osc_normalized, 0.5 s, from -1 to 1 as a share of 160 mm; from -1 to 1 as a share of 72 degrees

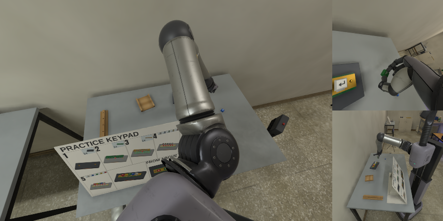R 218 -578 64, 0 0 -100, -24 -97 0, 7, tips 15 25 90, 15 51 92, 5 38 52, -9 36 47. Base. Head -50 60. Camera 94 -54 675, 33 -38 -86, -76 -65 0

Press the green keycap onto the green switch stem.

[0.395, 0.280, -0.006, 0.001, 0.000, 0.502, 1.00, 0.000, 0.000, 0.000, 0.000, 0.000, 0.000, 0.000, 0.000, 0.000, 0.000, 0.000, 0.000, 0.000, 0.000, 0.000, 0.000, 0.000]
